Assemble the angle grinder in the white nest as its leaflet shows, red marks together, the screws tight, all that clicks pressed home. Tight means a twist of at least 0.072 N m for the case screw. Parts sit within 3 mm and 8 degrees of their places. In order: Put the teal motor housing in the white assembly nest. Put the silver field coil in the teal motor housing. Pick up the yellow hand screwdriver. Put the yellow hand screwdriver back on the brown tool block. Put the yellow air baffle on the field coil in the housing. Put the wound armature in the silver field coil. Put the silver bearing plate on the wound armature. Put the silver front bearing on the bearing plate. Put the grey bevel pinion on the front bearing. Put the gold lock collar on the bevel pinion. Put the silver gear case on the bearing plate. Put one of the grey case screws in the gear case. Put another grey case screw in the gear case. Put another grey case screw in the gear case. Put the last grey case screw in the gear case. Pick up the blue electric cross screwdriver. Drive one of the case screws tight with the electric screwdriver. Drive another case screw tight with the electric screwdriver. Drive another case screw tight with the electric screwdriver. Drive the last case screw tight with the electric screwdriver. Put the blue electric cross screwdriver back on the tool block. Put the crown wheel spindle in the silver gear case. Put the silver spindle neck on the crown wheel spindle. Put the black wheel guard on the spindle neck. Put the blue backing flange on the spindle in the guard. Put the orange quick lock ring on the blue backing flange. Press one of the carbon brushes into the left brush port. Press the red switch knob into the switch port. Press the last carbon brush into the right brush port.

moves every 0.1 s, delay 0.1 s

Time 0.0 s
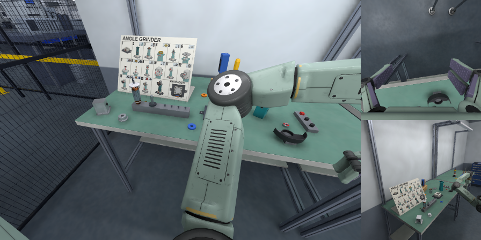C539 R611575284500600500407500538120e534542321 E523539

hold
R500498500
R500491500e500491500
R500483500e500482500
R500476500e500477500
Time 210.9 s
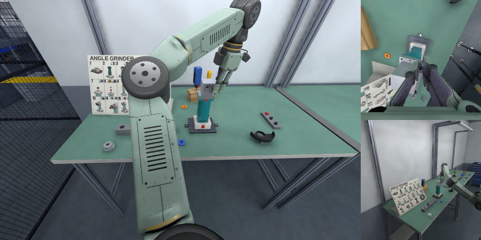C539 R541563378488599506525509404008e486534318 E509539

R498501506
R499501504501500501500
R500501501
R500502500500500500500
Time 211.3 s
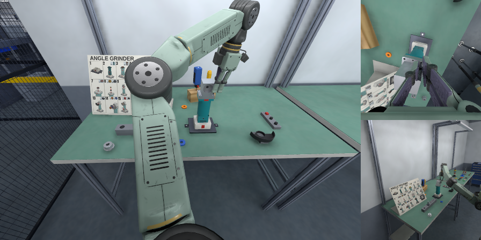C539 R541563380487599507525510404008e487534318 E509539

R500504500
R500505500
R500506500
R500506500
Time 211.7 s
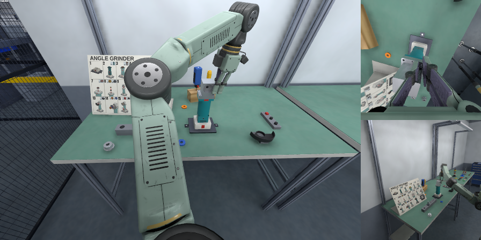C539 R541565380487599506526509404008e486535318 E509539

R500505501
R499504501499500499500
R499503500
hold
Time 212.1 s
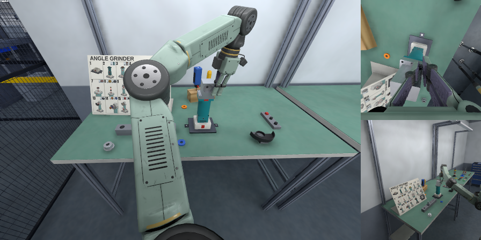C539 R540567380488599505526508404008e485536319 E509539

hold
R500500501500500500504
hold
hold
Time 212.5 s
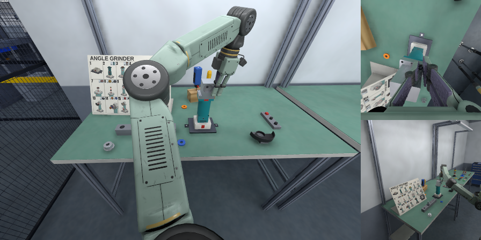C539 R540567380488599505526508404011e485536319 E509539

hold
hold
R505498500
R511495501
R516501493499501499500
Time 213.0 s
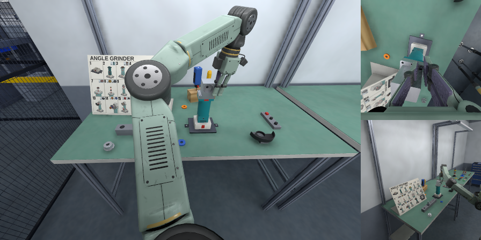C539 R542567381488599505526508404012e486536319 E509539

R519510481498501498500
R515519472498502496500
R507524469498503495500
R493526471499504495500
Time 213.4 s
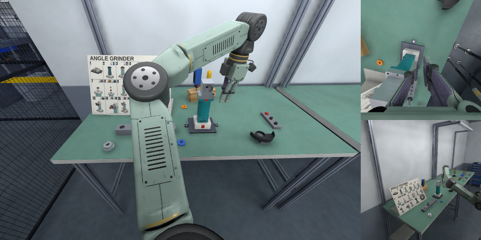C539 R549572372492600504523505403012e485537320 E509539

R480527474499504495500
R465525481499504494500
R453525487499503494500
R446522494500502495500
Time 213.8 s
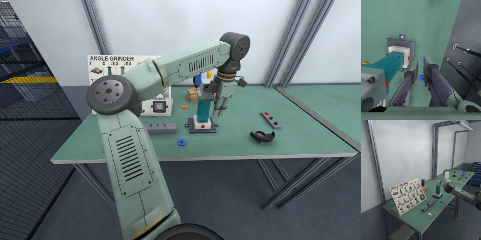C539 R538584362500600504518504402012e466543315 E509539

R444520499500501496500
R443517503500500497500
R443516507500499498500
R444515512499497499500
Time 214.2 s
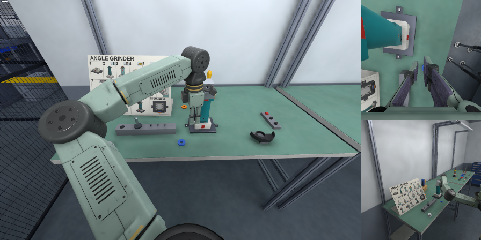C539 R514592361506600505517504402012e445552303 E509539

R444514516499496499500
R449513518499495499500
R456511519498494500500
R465509517498494501500
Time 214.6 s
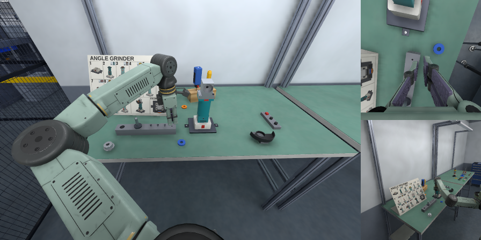C539 R491598368508600504524502403012e435559295 E509539

R474508515498494501500
R486505509
R495502503
hold
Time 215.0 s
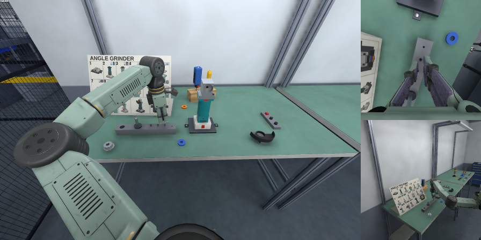C539 R481601373507600501530499405012e435561295 E509539

hold
R500500500500499500508
hold
R500500500500500500500
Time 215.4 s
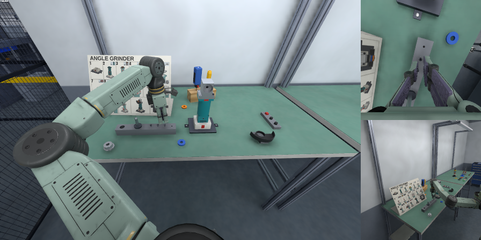C539 R481601373507600502530499405013e435561295 E509539

hold
hold
R500506500
R500514501501500501500
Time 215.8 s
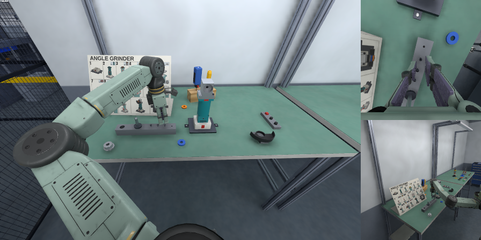C539 R481601373507600502530499405020e435561295 E509539

R500517501
R500515500
R500509499
R500503500
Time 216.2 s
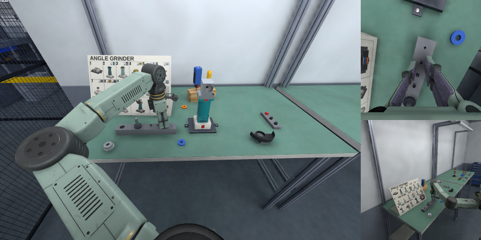C539 R481608373506600502530500405020e434564294 E509539

hold
R500500500
R500500500500500500487
hold
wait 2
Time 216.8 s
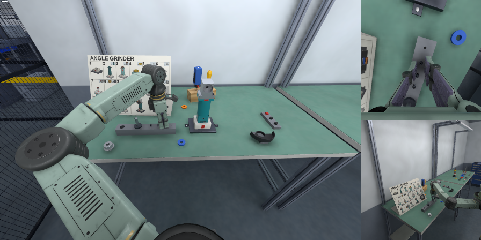C539 R481608373506600502530500405014e434564294 E509539

hold
hold
hold
R500492500
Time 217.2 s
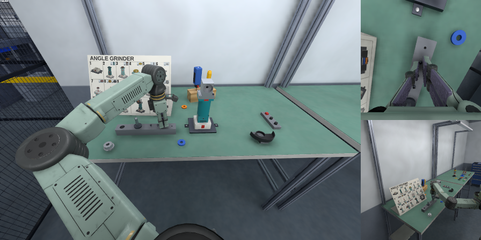C539 R481608373506600502530500405008e434564294 E509539

R500482500
R505478500500502500500
R513479500499505499500
R519477500499508499500
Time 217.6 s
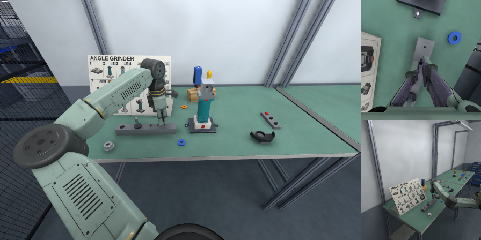C539 R482602373506600502529501404008e435561295 E509539

R522474500499510499500
R526468499500512499500
R531461500502514499500
R533459500503514499500
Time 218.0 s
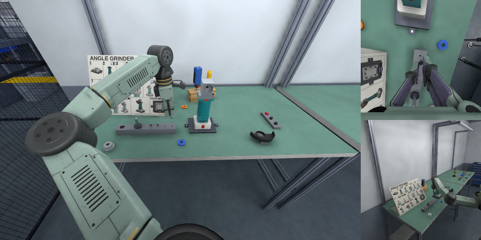C539 R493588373508600501512500401008e442554301 E509539

R535459500503513499500
R536460502504512499500
R538460502504511499500
R534467502503508499500
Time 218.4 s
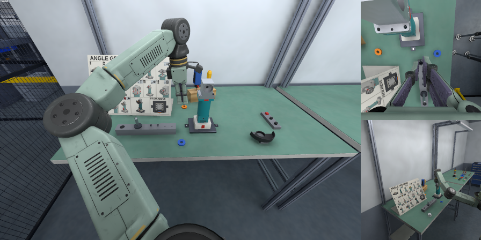C539 R506572374510599504494504400008e450548306 E509539

R530474503502506499500
R522489506501504499500
R515504509
R507509508
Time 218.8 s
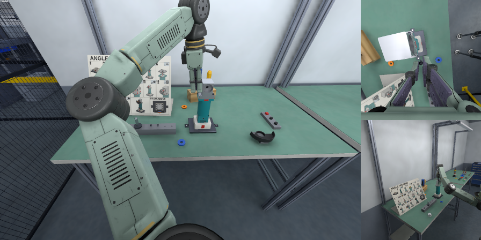C539 R519561375511599506485507401008e461542311 E509539

hold
hold
R500500500501500500500
hold
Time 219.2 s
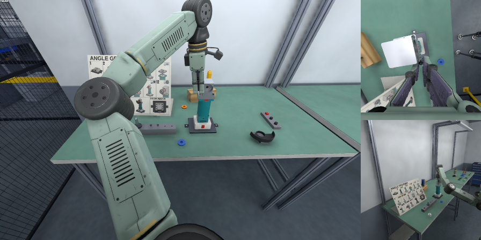C539 R521563377512599506484508401008e462543312 E509539

hold
R500500502501500500500
R501501504503500499500
R502501505504500499500
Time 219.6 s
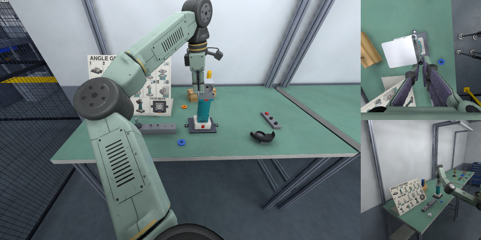C539 R521563378512599507484509402008e462543312 E509539

R501501503
hold
R500502500
R500504500
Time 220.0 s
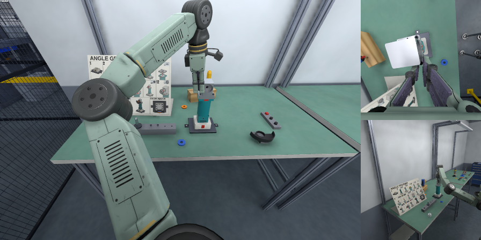C539 R522563379512599510484512402008e461543312 E509539

R500506501
R500506501
R500506500
R500506500499500501500
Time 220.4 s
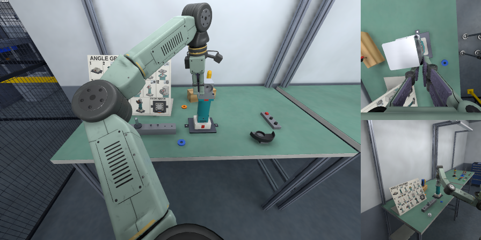C539 R522565379512599510484512402008e460544312 E509539

R500505501
hold
hold
hold
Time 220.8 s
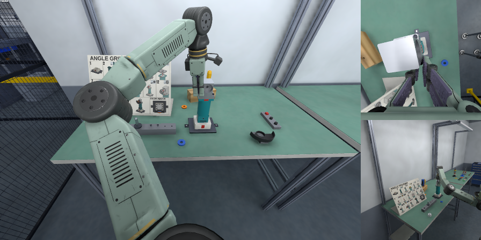C539 R522567379512599509484511402008e460545312 E509539

R500501500500500500504
hold
hold
hold
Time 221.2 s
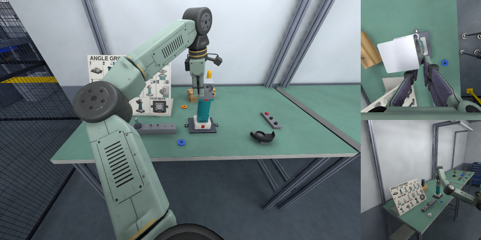C539 R522568379512599509484511402012e460545312 E509539

R497498501
R492495502
R485497501498497500500
R477506498496489501500
R469516496494482502500
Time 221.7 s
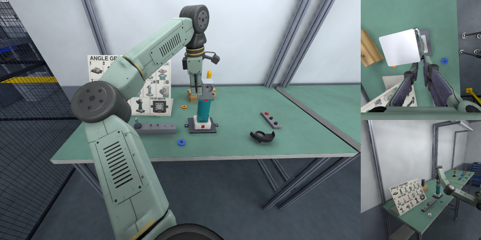C539 R518566380512599509486510402012e459545312 E509539

R463523495493477503500
R459528494494475503500
R459531494495474504500
R459533495495474505500
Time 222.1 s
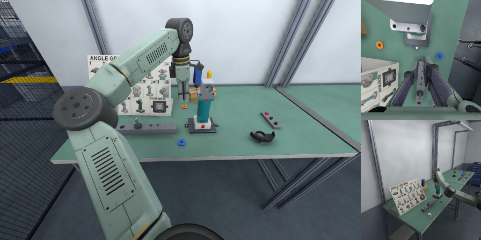C539 R503576377506600503518501402012e451547306 E509539

R459536496496473505500
R461536497497474505500
R465532497498477505500
R472526498498481504500
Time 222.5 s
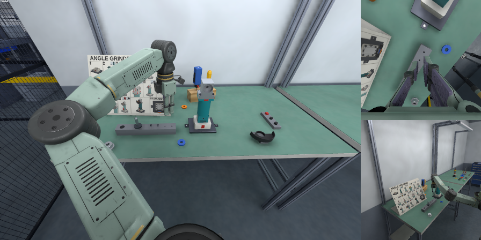C539 R485591375499600497555498416012e443551300 E509539

R478520499498485503500
R484514500499489503500
hold
R499501500
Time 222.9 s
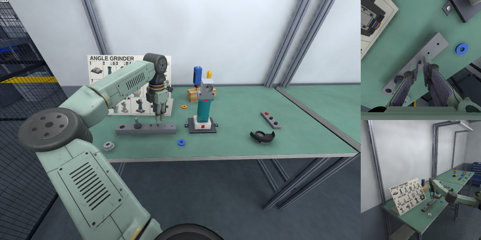C539 R475600374495600494573499432012e440554297 E509539

hold
hold
R500500500500500500508
hold
hold
